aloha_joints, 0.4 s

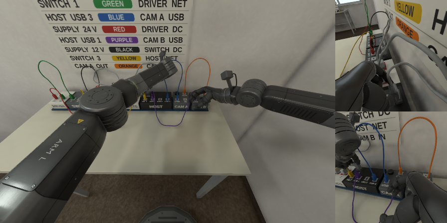R joints 113 56 -107 107 83 -28 74, 567 -122 128, 0 71 -71, 100 -1 -1, 47, tips 15 16 124, 24 78 125, 7 78 125, -10 41 65, -22 39 59. L joints 101 -7 -94 29 47 -96 136, 738 119 106, 48 8 -87, 7 -100 -5, 7, tips 16 -35 124, 16 -68 125, 7 -45 63, -10 -43 56, -22 -42 51. Torso joints 182. Base. Head 0 35. Camera 164 -2 467, 71 0 -70, 0 -100 0
[1.771, -0.124, -1.634, 0.505, 0.814, -1.678, 2.380, 0.07, 0.016, -0.035, 0.124, 0.016, -0.068, 0.125, 0.007, -0.045, 0.063, -0.010, -0.043, 0.056, -0.022, -0.042, 0.051, 1.979, 0.978, -1.871, 1.874, 1.455, -0.486, 1.292, 0.49, 0.015, 0.016, 0.124, 0.024, 0.078, 0.125, 0.007, 0.078, 0.125, -0.010, 0.041, 0.065, -0.022, 0.039, 0.059, 0.182, 0.000, 0.000, 0.000, 0.002, 0.611]

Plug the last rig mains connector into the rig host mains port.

[1.747, -0.163, -1.638, 0.420, 0.804, -1.635, 2.360, 0.00, 0.019, -0.063, 0.112, 0.020, -0.039, 0.114, 0.007, -0.045, 0.063, -0.010, -0.043, 0.056, -0.022, -0.042, 0.051, 1.979, 0.975, -1.871, 1.870, 1.460, -0.486, 1.288, 0.49, 0.016, 0.016, 0.124, 0.024, 0.078, 0.125, 0.006, 0.078, 0.125, -0.010, 0.041, 0.065, -0.021, 0.039, 0.058, 0.182, 0.000, 0.000, 0.000, 0.002, 0.610]
